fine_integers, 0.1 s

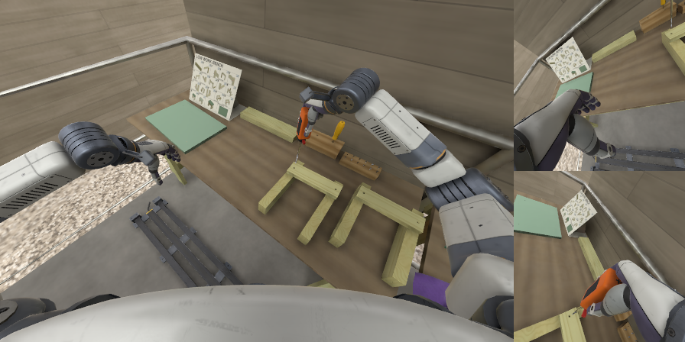R 615 -164 310, 7 13 -99, 99 13 9, 37, tips 13 17 128, 21 70 129, 2 69 125, -10 42 58, -22 41 53. L 470 284 253, 0 0 -100, -96 26 0, 81, tips 15 1 125, 21 -95 125, 4 -95 126, -12 -96 122, -27 -94 107. Base. Head 0 52. Camera 126 0 684, 62 0 -79, 0 -100 0
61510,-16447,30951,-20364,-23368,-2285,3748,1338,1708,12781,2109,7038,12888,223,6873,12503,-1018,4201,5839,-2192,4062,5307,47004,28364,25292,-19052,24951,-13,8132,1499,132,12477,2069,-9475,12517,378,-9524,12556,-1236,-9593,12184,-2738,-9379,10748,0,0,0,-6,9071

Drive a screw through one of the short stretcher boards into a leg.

61439,-16442,30864,-20369,-23380,-2269,2195,1387,3751,12534,2095,6256,12783,366,5295,11836,-1003,4227,5797,-2171,4062,5303,46984,28356,25277,-19051,24950,-19,8122,1508,84,12456,2065,-9480,12514,398,-9605,12498,-1228,-9562,12180,-2768,-9516,10692,-11,-14,0,-29,9071
